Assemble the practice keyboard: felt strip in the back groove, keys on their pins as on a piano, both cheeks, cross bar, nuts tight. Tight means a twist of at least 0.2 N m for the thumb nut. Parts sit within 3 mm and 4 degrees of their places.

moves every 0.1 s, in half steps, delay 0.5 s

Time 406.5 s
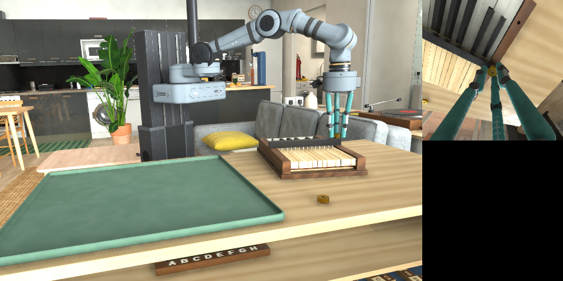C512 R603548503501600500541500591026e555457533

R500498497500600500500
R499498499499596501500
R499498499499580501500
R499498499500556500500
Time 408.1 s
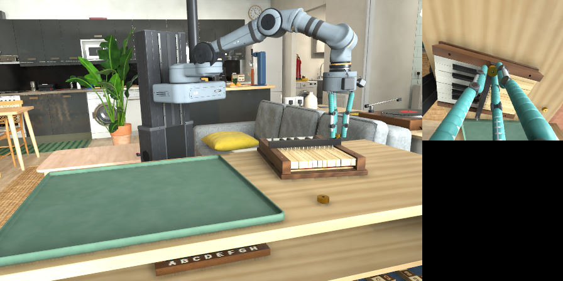C512 R603548502500600500582500443026e556456534

R499498499499594501500
R499498499499594501500
R499498499499590501500
R499498499499572501500
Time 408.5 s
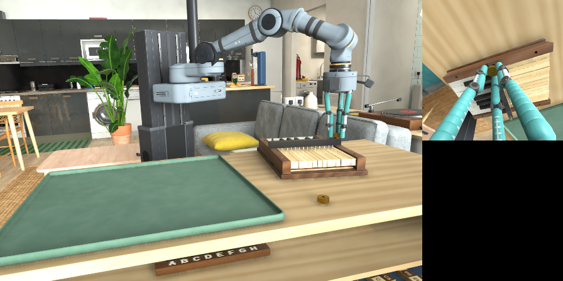C512 R603548502500600500529500404026e557456534

R499498499499552501500
R499498499500528500500
hold
hold
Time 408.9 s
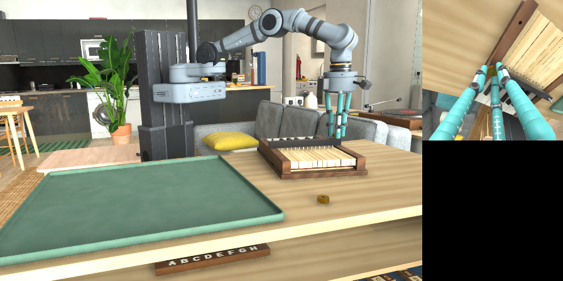C512 R603548502500600500461500408026e558456535

R499498499500500500515
R499498499500500500507
R500498500
hold
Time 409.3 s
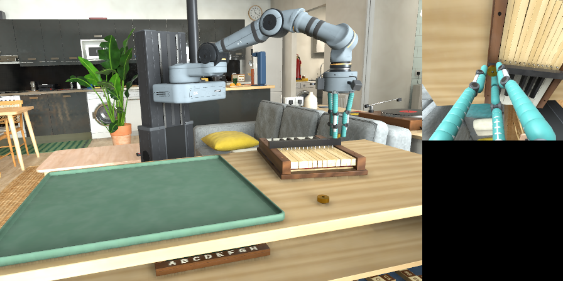C512 R603549502500600500439500421026e558456536

R501500501500494500500
R501500501500472500500
R499500501500446500500
R499500501500422500500
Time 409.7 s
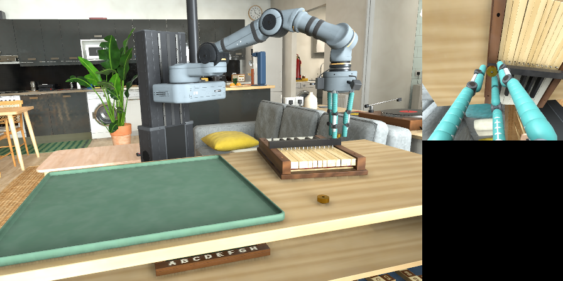C512 R602548502500600500439500421033e558456536

R501500501500404500500
R500500500500398500500
R500500500500394500500
R500500500500396500500
